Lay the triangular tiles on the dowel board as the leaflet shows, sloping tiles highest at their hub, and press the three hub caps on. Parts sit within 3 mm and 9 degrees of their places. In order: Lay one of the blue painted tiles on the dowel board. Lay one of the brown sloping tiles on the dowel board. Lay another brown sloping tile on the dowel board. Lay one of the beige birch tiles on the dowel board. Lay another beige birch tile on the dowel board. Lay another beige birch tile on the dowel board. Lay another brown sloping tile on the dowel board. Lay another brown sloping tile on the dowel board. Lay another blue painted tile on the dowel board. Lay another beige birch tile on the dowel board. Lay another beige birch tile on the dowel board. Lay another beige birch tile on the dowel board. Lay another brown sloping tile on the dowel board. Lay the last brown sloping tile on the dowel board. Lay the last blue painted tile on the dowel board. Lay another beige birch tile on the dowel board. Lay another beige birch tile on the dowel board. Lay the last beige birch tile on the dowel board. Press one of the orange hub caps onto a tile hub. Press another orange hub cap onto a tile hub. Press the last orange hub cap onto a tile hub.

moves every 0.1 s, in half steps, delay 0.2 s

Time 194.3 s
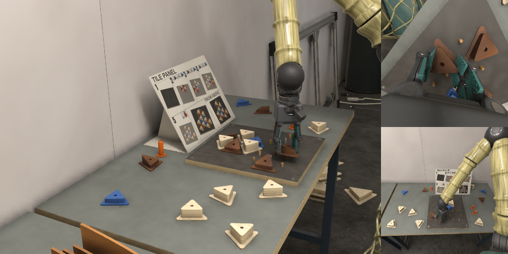C521 R570639570500600500400500497046e579483638

R500514500
R498514499
R500516500e486510488
R501518498e485510490
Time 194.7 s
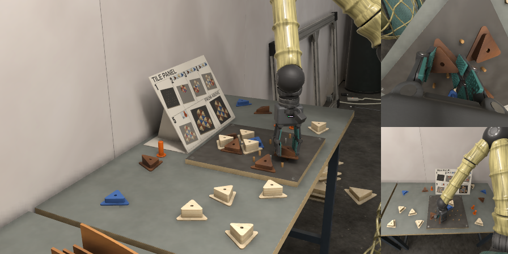C521 R570642570500600500400500497046e577484635

R501516498
R500512500
R502506501
hold
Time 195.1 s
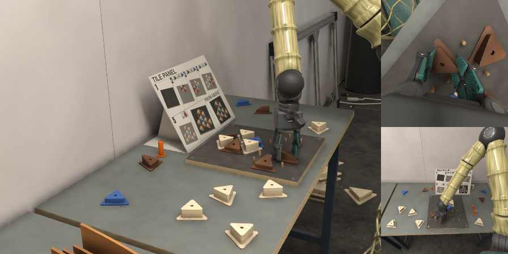C521 R570645570500600500400500497046e575486633

R500502500500502500500
hold
hold
R500502500500500500510
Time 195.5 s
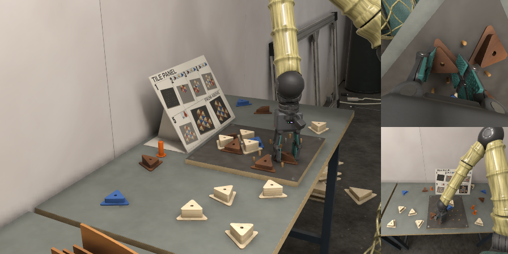C521 R570646570500600500400500497046e575486632

R500502500500500500508
hold
hold
hold
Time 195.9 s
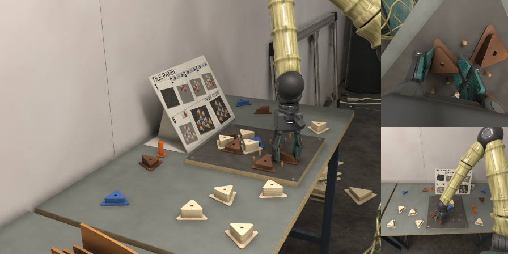C521 R570646570500600500400500497054e574486632

hold
R501474498
R497448498e533480543
R478434489500496500500e534486556
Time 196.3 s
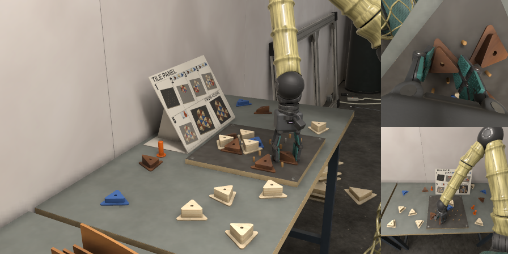C521 R570646570500600500400500497054e576484633

R453436479500492500512e522496548
R426456467500490500500e499512526
R409476460500488500500e477526505
R402492458500488500500e464534489
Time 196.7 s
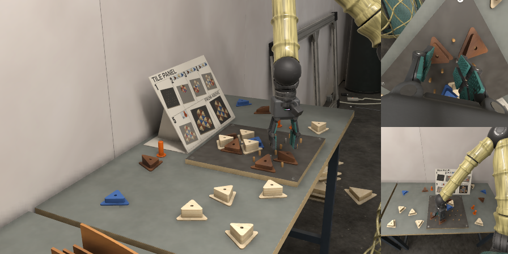C521 R563632567499600500400499493064e580484643

R404498459500490500500e460536481
R404500459500490500500e460536477
R404500459499490502500e463536473
R405502457499490502500e462538471
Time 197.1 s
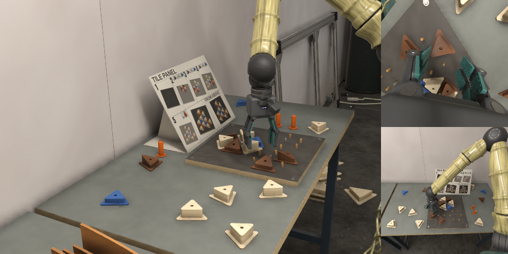C521 R539630557500600500401501484066e572492639

R405502457499490502500e463538466
R402500458499490502500e464538465
R402500458500490503500e463540462
R404502459500490503500
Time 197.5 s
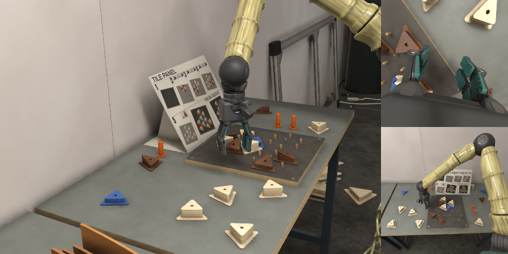C521 R518630548501600500403501476066e564500632

R404502459499490502500
R405500457499490502500
R404500459499490502500e468548452
R404502459500490503500e469552451
